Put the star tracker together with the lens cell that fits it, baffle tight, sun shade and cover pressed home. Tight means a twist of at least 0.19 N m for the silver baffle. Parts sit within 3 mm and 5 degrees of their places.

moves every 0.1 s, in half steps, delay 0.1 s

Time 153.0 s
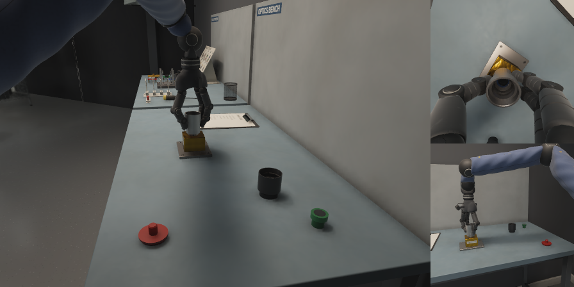C522 R483574483500600500578500562037t500469676i515528678m485530678e465470375

hold
R501494496t500512496i500492498m500490497
Rt500504499i500497499m500497499
R501492496t500499500i500501500m500501500
Rt500498500i500502500m500502500
R499492496t500497500i500503500m500503500
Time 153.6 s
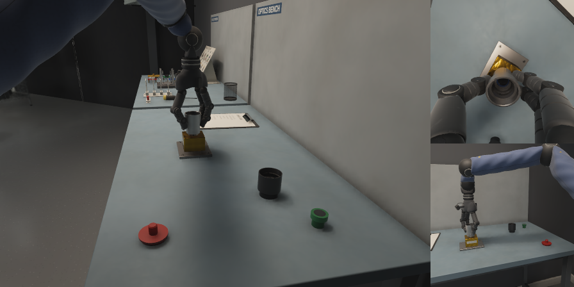C522 R483573483500600500579500562042t500467677i515530678m485531678e465470375

R498490498t500497500i500503500m500504500
R498490498t500489500i500513500m500511500
R498488498t500483500i500521500m500517500
R498478498i500516500m500515500
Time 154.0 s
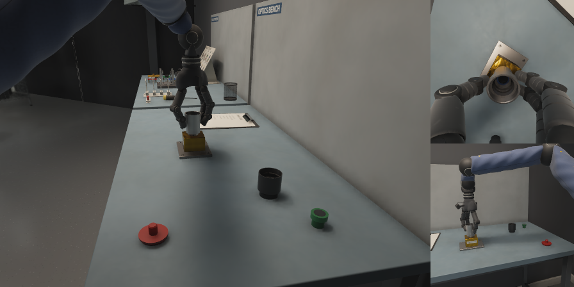C522 R484572483500600500579500562063t500456677i515542678m485541678e465469375

R496462499e475470506
R496432499e452446508
R502408490e453448502
R527428458
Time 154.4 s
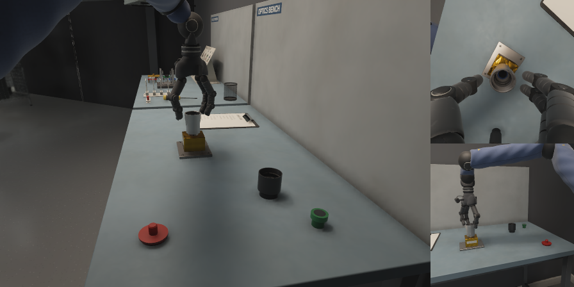C522 R484561483500600500579500562080t500448677i515550678m485550678e459462375

R557462424e492482450
R573494405e496486440
R571506402e506502438
R569514402e518518438
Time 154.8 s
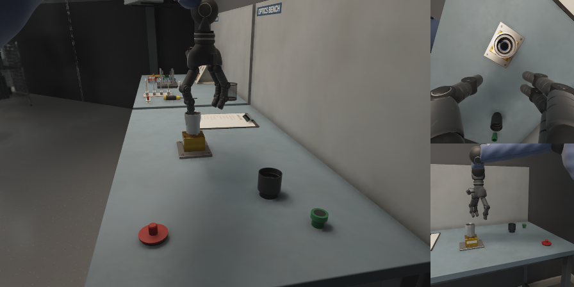C522 R496555467499600500579500562080t500448677i515550678m485550678e455456364

R571516402e520522441
R573516403e500502449
R573516403e493494458
R571514400e501504458
